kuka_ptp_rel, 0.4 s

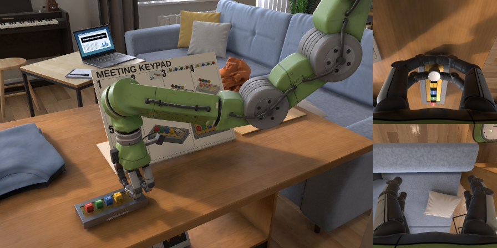R joints 60 67 -12 50 131 134 -20, 388 -733 208, 0 0 -100, 0 100 0, 126, tips 18 -74 147, 18 74 147, -18 74 147, -18 -74 147. L joints 62 2 35 62 135 129 72, 287 576 31, -1 -6 -100, -100 0 1, 0, tips 18 7 129, 18 -3 129, -18 -18 129, -18 17 129. Torso joints 760. Base. Camera -363 841 574, 75 -48 -46, -53 -85 1

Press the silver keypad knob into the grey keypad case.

R: PTP_REL {A1 -0.01, A2 -0.04, A3 0.01, A4 0.06, A5 -0.04, A6 0.06, A7 -0.04}
L: PTP_REL {A1 -0.08, A2 0.26, A3 -0.60, A4 -0.14, A5 0.51, A6 -0.79, A7 0.58}
